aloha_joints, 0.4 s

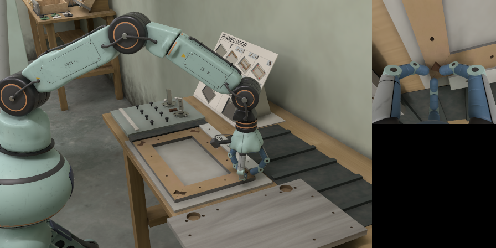R joints 33 50 67 6 55 -81, 509 -347 11, 0 0 -100, 71 70 0, 23, tips 0 -19 132, 17 10 132, -17 10 133. Torso joints 255. Base. Camera -71 -1340 699, 34 84 -41, 92 -40 -5
[0.577, 0.881, 1.170, 0.104, 0.964, -1.413, 0.16, 0.000, -0.019, 0.132, 0.017, 0.010, 0.132, -0.017, 0.010, 0.133, 0.255, 0.000, 0.000, 0.000]

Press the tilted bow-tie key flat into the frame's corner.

[0.578, 0.882, 1.174, 0.103, 0.959, -1.414, 0.17, 0.000, -0.019, 0.132, 0.019, 0.011, 0.134, -0.016, 0.009, 0.132, 0.255, 0.000, 0.000, 0.000]
